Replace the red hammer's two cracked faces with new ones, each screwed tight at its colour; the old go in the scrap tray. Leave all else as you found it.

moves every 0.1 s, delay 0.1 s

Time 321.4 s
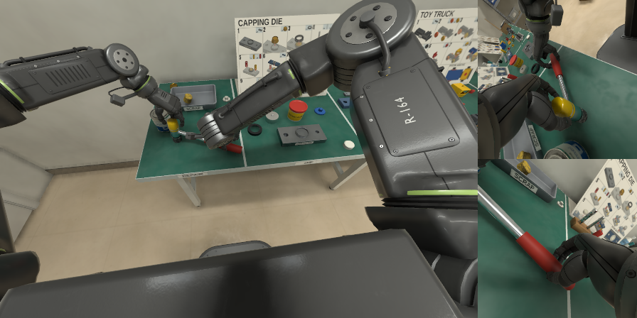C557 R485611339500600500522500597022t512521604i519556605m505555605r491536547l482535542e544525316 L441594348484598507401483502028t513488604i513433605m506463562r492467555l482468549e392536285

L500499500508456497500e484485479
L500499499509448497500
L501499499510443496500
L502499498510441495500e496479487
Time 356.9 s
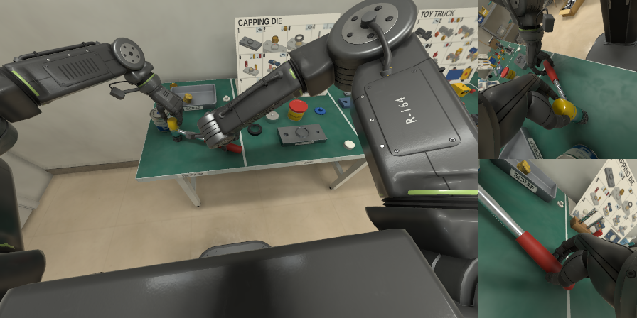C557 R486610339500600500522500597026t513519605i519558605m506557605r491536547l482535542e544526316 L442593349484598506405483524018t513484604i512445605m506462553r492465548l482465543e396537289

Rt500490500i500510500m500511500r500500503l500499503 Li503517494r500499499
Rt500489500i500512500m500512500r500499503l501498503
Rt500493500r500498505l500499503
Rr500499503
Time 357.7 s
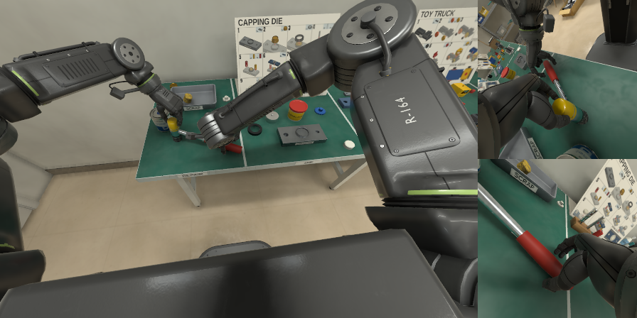C557 R486610339500600500522500597051t512507605i519571605m506571605r491534554l482533547e544526316 L442593349484598506405483524018t513484604i513445605m506462553r492465547l482465543e396537288

R501474500l500500501
R502469503500501500500l500500501e505476492
R505470508l500500501e504472490
R506474511l500500501
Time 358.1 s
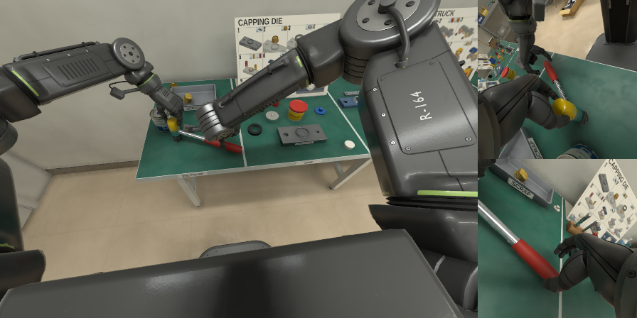C557 R486603339500600500523500597051t512507605i519571605m506571605r491534555l482533548e546522315 L442593349484598506405483524018t513484604i513445605m506462553r492465547l482465543e396537288

R506483510
Rl501500501
hold
hold
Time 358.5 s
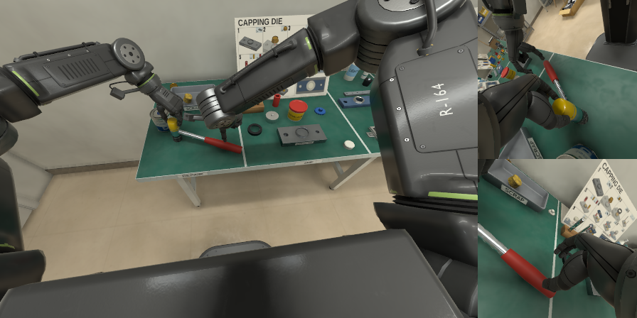C557 R487598342500600500523500597051t512507605i519571605m506571605r491534555l482533549e547516313 L442593349484598506405483524018t513484604i513445605m506462553r492465547l482465543e396537289

hold
L501497498499498501500
L500495496498496502500
L499494490498493502500
L498495483499491501500
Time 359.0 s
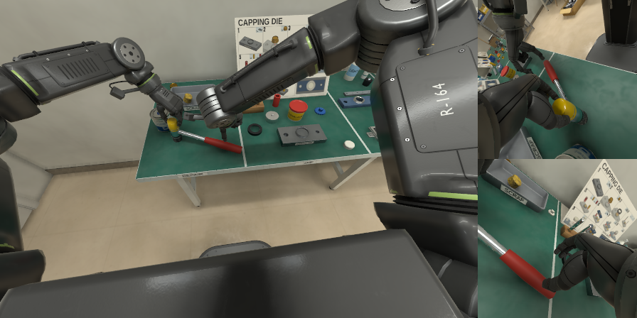C557 R487598343500600500523500597051t512507605i519571605m506571605r491534555l482533550e547516313 L442593348483598505404482522018t513484605i513445605m506462553r492465547l482465543e396536288

L497496476500488501500
L497497471500487501500
L498497469500485500500
L500498467500484500500e478493475
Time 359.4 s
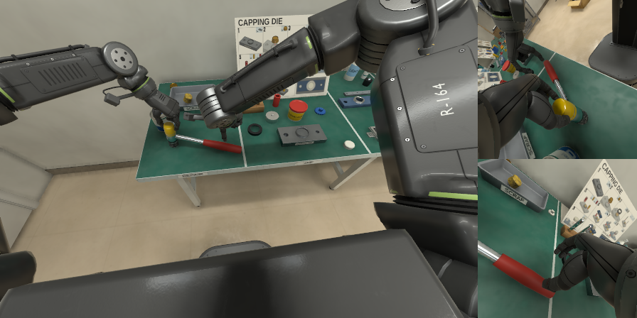C557 R487597342500600500523500597051t512507605i519571605m506571605r491534555l482533550e547516313 L441592341481598502402481510018t512484605i513445605m506462553r492465547l482465543e391535283

L501497468500484499500
L503498468500485499500
L504498470499486499500
L504499473499487499500
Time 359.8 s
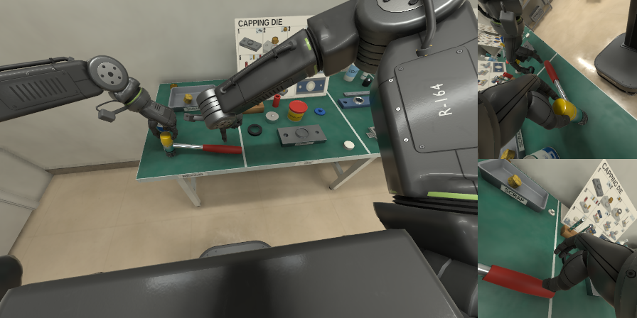C557 R487598342500600500523500597051t512507605i519571605m506571605r491534555l482533550e547516313 L441593331481598500402481493018t512484605i513445605m506462553r492465547l482465543e384533275

L503501478500489499500
L503502483500492498500
L502502489500495498500
hold
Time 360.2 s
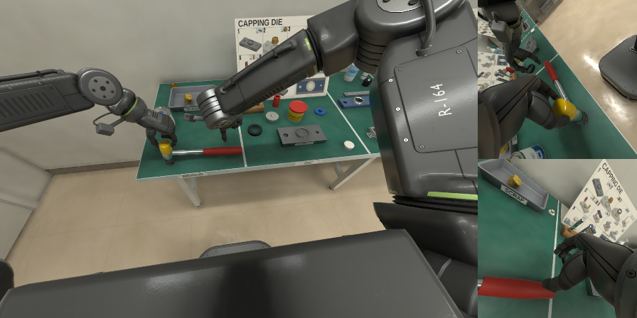C557 R487598343500600500523500597051t512507605i519571605m506571605r491534555l482533550e547516313 L442594325483598497403483482018t513484605i513445605m506462553r492465547l482465543e379533269

hold
hold
hold
L501499500499500500500
L501499502497500499500
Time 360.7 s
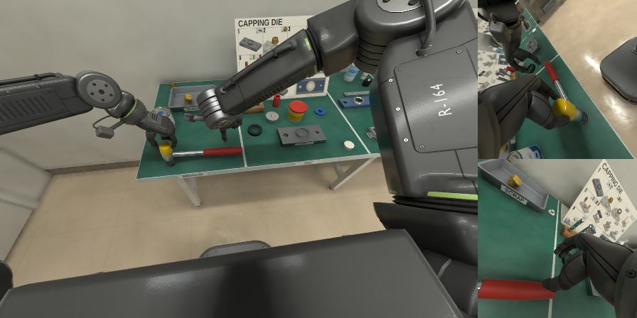C557 R487598343500600500523500597051t512507605i519571605m506571605r491534555l482533550e547516313 L442594324484599497403484480018t513484604i513445605m506462553r492465547l482465543e379534268

L501500505494500498500
L500500507493500498500e508500512
L500500508492501498500
L500499508491501498500
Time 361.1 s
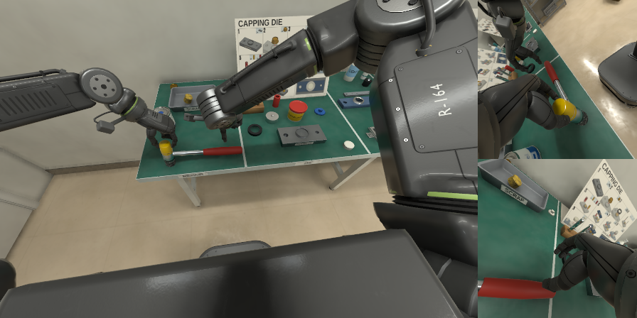C557 R487598343500600500523500597051t512507605i519571605m506571605r491534555l482533550e547516313 L442594325486599491403484481018t513484605i513445605m506462553r492465547l482465543e380534270

L500499508491501498500
L500500508491501499500
L500500508491501499500
L501500508491501499500
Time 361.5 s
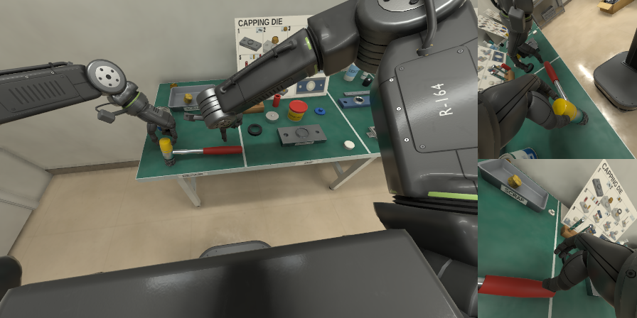C557 R487598343500600500523500597051t512507605i519571605m506571605r491534555l482533550e547516313 L441594328487597481403484484018t513484605i513445605m506462553r492465547l482465543e383534274

L501499508492501499500i502516495r499499500
L500500508492501499500
L500500507493501499500
L500500507494501499500
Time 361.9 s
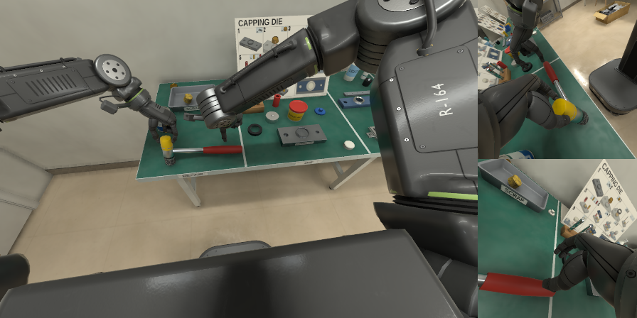C557 R487598343500600500523500597051t512507605i519571605m506571605r491534555l482533550e547516313 L441594330488595472402484487018t513484605i512445605m506462553r491464547l482465543e386535279

L500500507495501499500
L500501508496501499500
L500501508496501500500
L500501508496501500500
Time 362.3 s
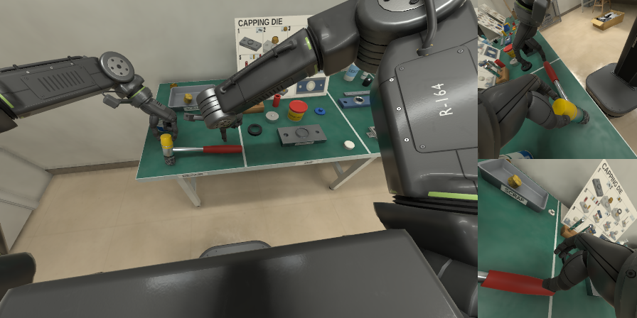C557 R487598342500600500523500597051t512507605i519571605m506571605r491534555l482533550e547516313 L441594333489594466402484489018t513484605i512445605m506462553r491464547l482465543e389537282

L501501507496501500500
L501501507498502499500
L501501506
L501502506500502499500
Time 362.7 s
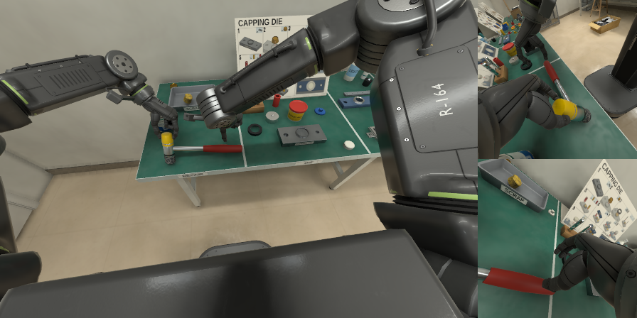C557 R487598342500600500523500597051t512507605i519571605m506571605r491534555l482533550e547516313 L441595335489592463402485491018t513484605i512445605m506462553r491464547l482465543e392538285

L501502506500502500500
L501502506500503500500e509501508
L501502506501503500500
L501502506
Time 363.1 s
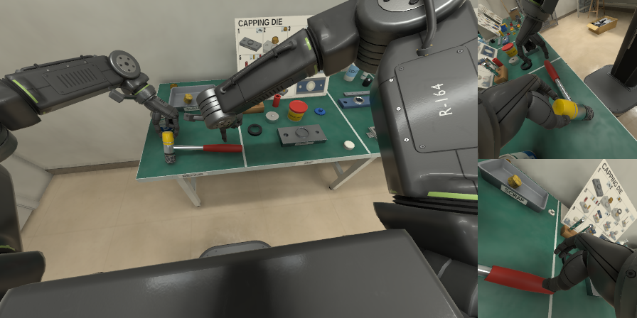C557 R487598342500600500523500597051t512507605i519571605m506571605r491534555l482533550e547516313 L440596337489592463401485493018t513484605i512445605m506462553r491464547l482465543e394539287

L501503506503502499500
L500503506503502499500
L501503505504503499500
L501503505
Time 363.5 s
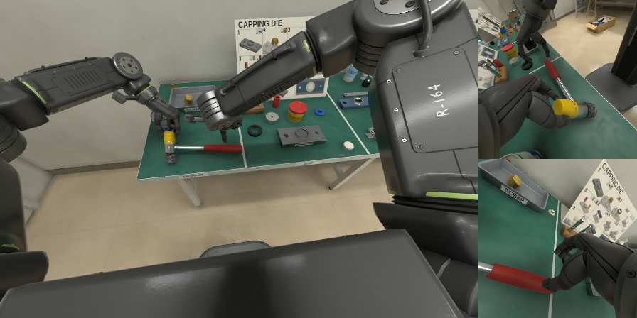C557 R492600343500600500522500597051t512507605i519571605m506571605r491534555l482533550e552517314 L445599340489593465401486495018t513484605i512445605m506462553r491464547l482465543e401542289

L501503505503503500500t500481495
L501504505503503500500
L501504505504503499500
L500505505504502499500
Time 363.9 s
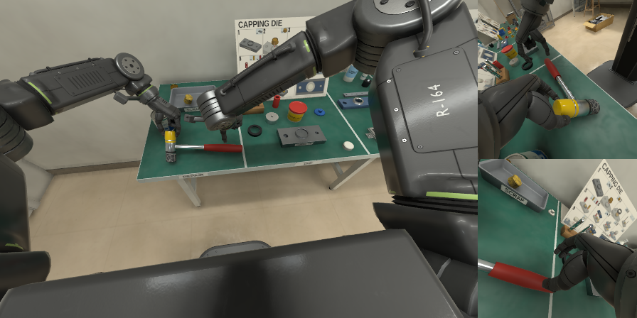C556 R492600343500600500522500597051t512507605i519571605m506571605r491534555l482533550e552517314 L445600342488594468401487497018t513485604i512445605m506462553r491464547l482465543e402543290

L500505504504502499500
L501505504504502499500
L501505504504502499500
L501505504504502499500
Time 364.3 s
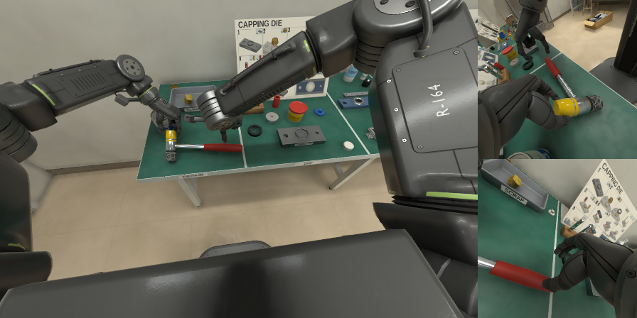C557 R492600343500600500522500597051t512507605i519571605m506571605r491534555l482533550e552517314 L445602344489595472401488499018t513485604i512445605m506462553r491464547l482465543e403544290

L501505504504502499500
L501505503504502499500
L501505503504502499500
L500506503504503499500
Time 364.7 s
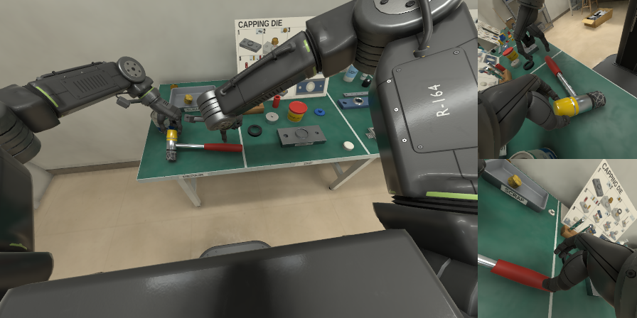C557 R492600343500600500522500597051t512507605i519571605m506571605r491534555l482533550e552517314 L445604346490597476401490501018t512485604i513445605m506462553r491464547l482465543e403545290

L500506503505502499500
L500506503505502498500
L501506502505502498500
L500506502505502498500
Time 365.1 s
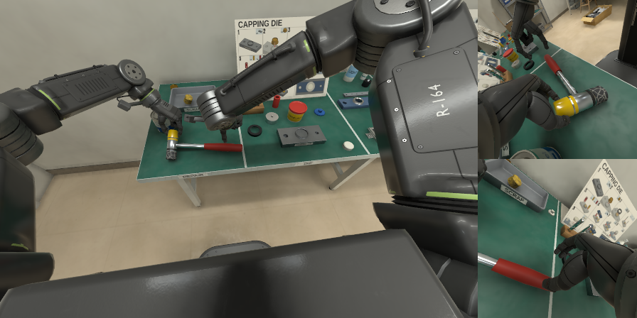C557 R492600343500600500522500597051t512507605i519571605m506571605r491534555l482533550e552517314 L444606347491598481400491503018t512485604i512445605m506462553r491464547l482465543e403546290

L500506502505502499500
L501506502505502499500
L501506501505502498500
L501507501505502498500
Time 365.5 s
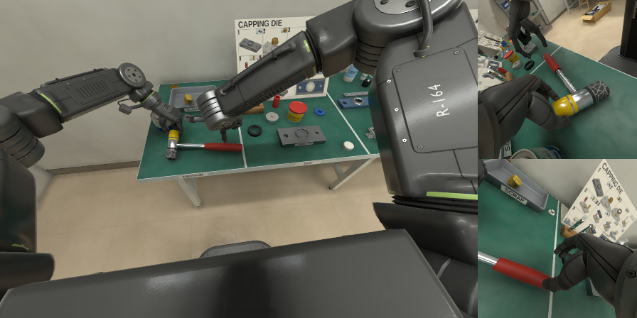C557 R492600343500600500522500597051t512507605i519571605m506571605r491534555l482533550e552517314 L444608348492599486400493504018t512485604i512445605m506462553r491464547l482465543e402548290

L501507501506502498500
L501507501506501498500e498503498
Re500502498 L501507500505501498500
L501506500505501498500e498503498
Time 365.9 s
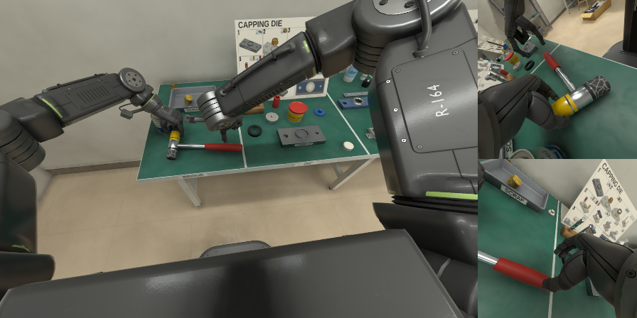C557 R492600343500600500522500597051t512507605i519571605m506571605r491534555l482533550e552518314 L444611349495600492400495506018t512485604i512445605m506462553r491464547l482465543e401550289

Re501505497 L501507500505501498500
L501506500505501498500e497502498
L501507499505501498500
hold
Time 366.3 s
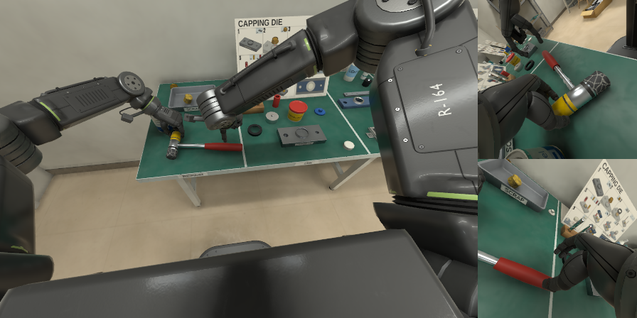C557 R487598342500600500523500597051t512507605i519571605m506571605r491534555l482533550e547516313 L439611349497600497400497507018t512485604i512445605m506462553r491464547l482465543e394549288

L501502499
hold
L501500499501500500500
L501499499
